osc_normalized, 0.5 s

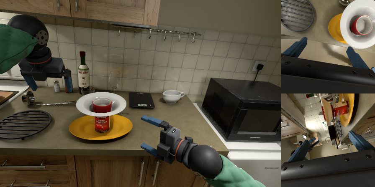R 789 223 172, 67 73 -10, -6 -8 -99, 110. L 889 560 282, 39 0 -92, 0 -100 0, 110. Camera 350 313 538, 89 -12 -43, -8 -99 10

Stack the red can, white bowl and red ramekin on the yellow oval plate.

done
